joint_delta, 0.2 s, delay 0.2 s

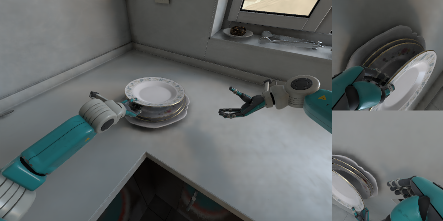R joints 48 73 -42 77 -46 68 -63, 395 -261 123, 58 81 7, -16 19 -97, 63, tips 10 -8 81, 14 69 82, 3 70 83, -8 70 80, -19 69 68. L joints 62 28 -62 89 -142 43 18, 492 7 101, 77 -63 9, -13 -2 99, 2, tips 11 -39 78, 13 -50 82, 2 -51 83, -9 -49 80, -18 -46 72. Torso joints 302. Head -12 45. Camera 129 -19 394, 69 -15 -71, -21 -98 0

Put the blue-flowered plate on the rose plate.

L509501485474546502469498t505471468i500522492m501513496r501503499l500500500
